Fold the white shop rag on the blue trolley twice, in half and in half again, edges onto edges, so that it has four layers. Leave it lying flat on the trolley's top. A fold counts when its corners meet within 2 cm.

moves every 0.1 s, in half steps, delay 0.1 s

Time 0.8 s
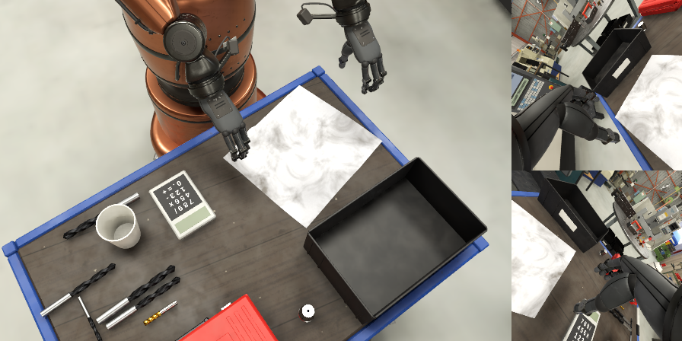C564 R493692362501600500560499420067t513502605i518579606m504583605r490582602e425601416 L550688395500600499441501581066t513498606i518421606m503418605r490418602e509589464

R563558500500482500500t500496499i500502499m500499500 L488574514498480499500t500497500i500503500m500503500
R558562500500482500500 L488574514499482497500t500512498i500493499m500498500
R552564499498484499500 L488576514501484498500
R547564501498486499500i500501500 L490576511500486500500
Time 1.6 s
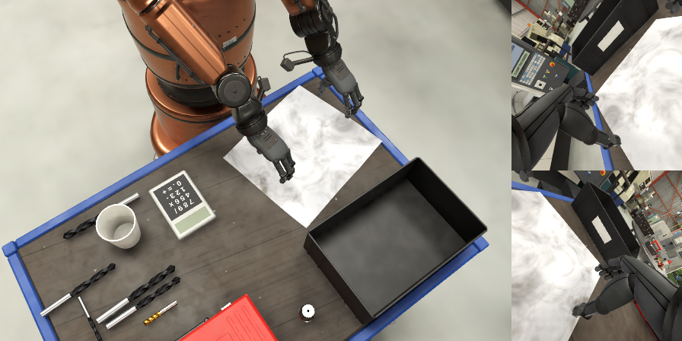C564 R512718362501600499574499433071t513498604i518581605m504581605r490582602e442622408 L546718399501600499426501568071t513503604i518419605m503419605r490418602e488612441

hold
L499498502
hold
hold
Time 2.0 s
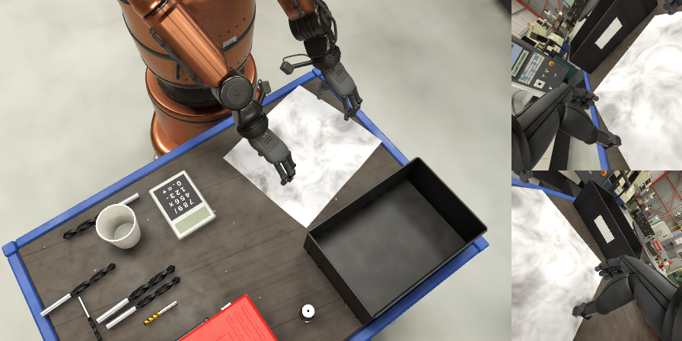C564 R512719362501600499574498433071t513498604i518581605m504581605r490582602e443622408 L546719399501600499426501568071t513503604i518419605m503419605r490418602e488612441

R499518497 L500518500
R498534495 L500536500
R496540494 L501540498
R498536495 L501534498
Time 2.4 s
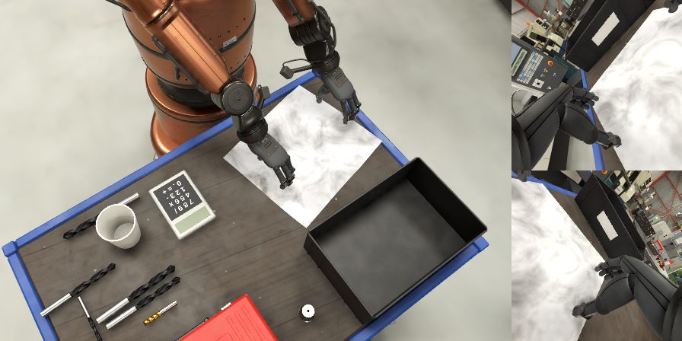C564 R511725361501600499574499433071t513498604i518581605m504581605r490582602e443627406 L546724399501600499426501568071t513503604i518419605m503419605r490418602e488618438

R497530496 L500530500
R498524499 L500526500
R499514497 L500514500
L500504500
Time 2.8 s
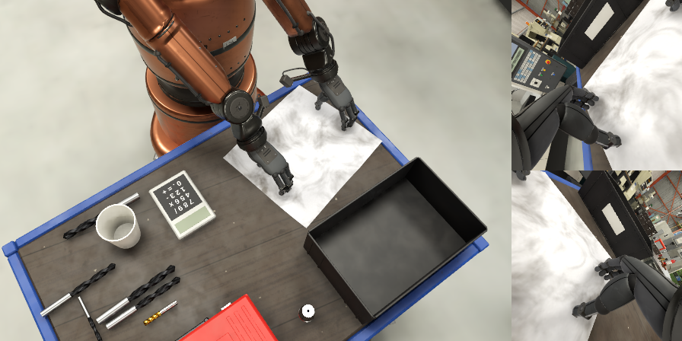C564 R511730360501600499574499433071t513498604i518581605m504581605r490582602e442632404 L546730399501600499426501568071t513503604i518419605m503419605r490418602e488623435

R500498500
hold
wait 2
R499504502 L500504500
R499508502 L500508500
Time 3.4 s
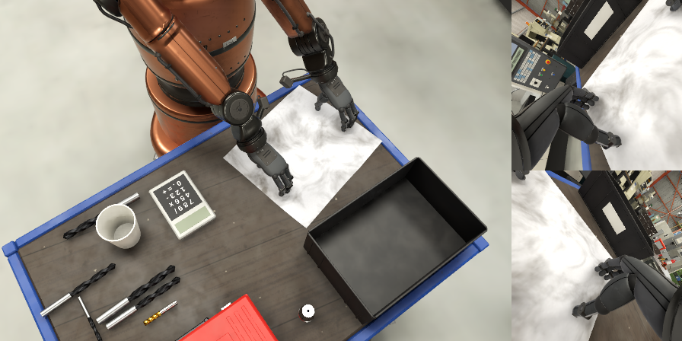C564 R511730360501600499574498433071t513498604i518581605m504581605r490582602e442632404 L546730399501600499426501568071t513503604i518419605m503419605r490418602e488623435

R500506500
hold
hold
Rt500506500i500494500m500495500r500495500 L500504500t500494500i500505500m500505500r500505500
hold
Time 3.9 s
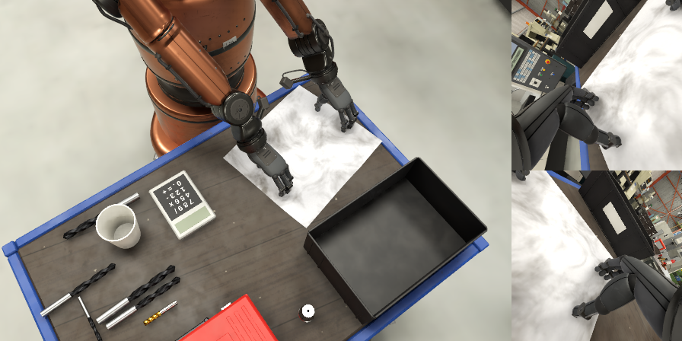C564 R511730360501600499574498433071t513497604i518581605m504581605r490582602e442632404 L546731399501600499426501568071t513503604i518419605m503419605r490418602e488624435

Rt500506500i500494500m500495500r500495500 Lt500494500m500505500r500505500
R500506500t500506500i500494500m500495500r500495500 Lt500494500i500504500m500505500r500505500
Rt500507500i500494500m500495500r500495500 Lt500493500i500505500m500505500r500505500
Ri500494500m500495500r500495500 Lm500505500r500505500
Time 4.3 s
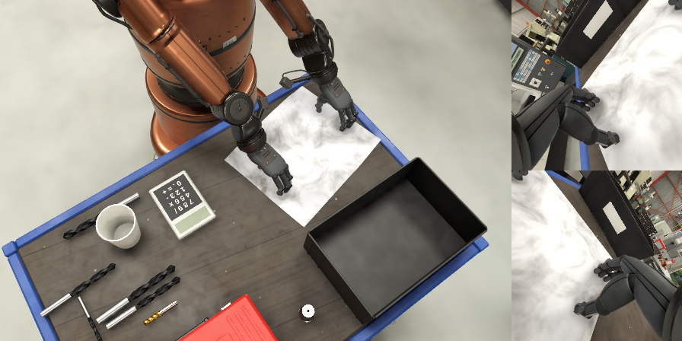C564 R511730360501600499574498433060t512502604i518573605m504576605r490575602e442632404 L546731399501600499426501568061t512498604i518425605m503424605r490425602e488624435

Rt500507500i500494500m500495500r500495500 Lt500493500i500505500m500505500r500505500
Rt501507500i500495500m500495500r500495500 Li500505500m500505500r500505500
Ri500495500m500495500r500495500 Lt500494501i500505500m500505501r500505500
Rt501506500i500495500m500495500r500495500 Lt500494501i500505500m500505501r500505500
